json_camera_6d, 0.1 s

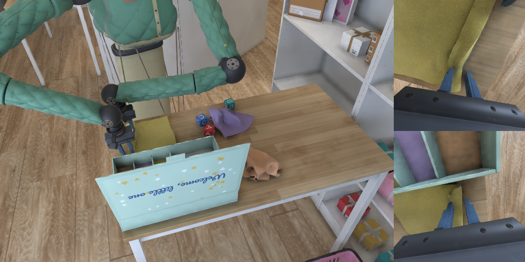R -290 89 1299, 17 69 70, -95 31 -7, 26. L -309 -5 1406, 18 69 70, -95 32 -7, 27. Base. Camera 962, -4 -73 -68
{"right": {"position": [-0.290, 0.089, 1.299], "rotation": [0.272, 0.651, -0.708, -0.947, 0.314, -0.074], "gripper": 0.026}, "left": {"position": [-0.309, -0.005, 1.406], "rotation": [0.273, 0.650, -0.709, -0.946, 0.317, -0.073], "gripper": 0.027}, "base": [0.000, 0.000, 0.000]}

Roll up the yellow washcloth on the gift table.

{"right": {"position": [-0.290, 0.093, 1.304], "rotation": [0.272, 0.653, -0.707, -0.947, 0.314, -0.074], "gripper": 0.021}, "left": {"position": [-0.307, 0.000, 1.410], "rotation": [0.273, 0.652, -0.707, -0.946, 0.317, -0.072], "gripper": 0.020}, "base": [0.000, 0.000, 0.000]}
